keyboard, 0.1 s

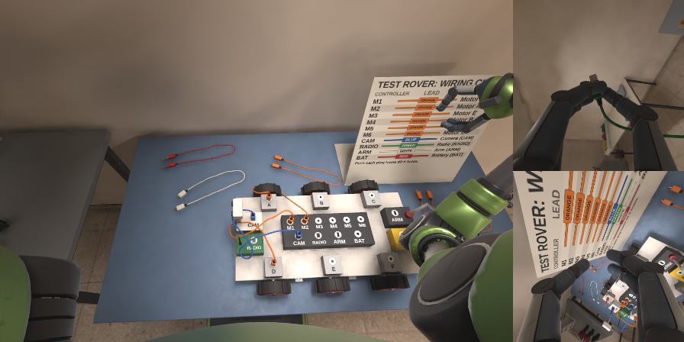R 493 478 444, -24 89 38, 42 45 -79, 24, tips 0 -22 145, 12 20 147, -12 20 146. L -991 122 -171, -98 7 -17, 6 99 9, 1, tips 0 13 145, 12 3 143, -12 -13 146. Base. Head -1 60. Camera 1647, 0 87 50, 100 -1 0

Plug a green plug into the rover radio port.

R> d1 x1 L> d1 r1 x1 B 0 -16 -0.6
